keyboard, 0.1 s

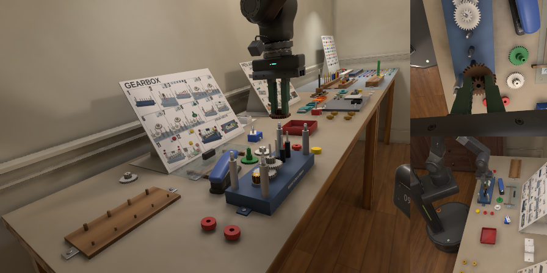R 167 128 611, 0 100 -1, -78 0 63, 16. Base. Camera 287, -3 28 96, 99 12 0

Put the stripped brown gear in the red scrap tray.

> d10 f3 w21 x8
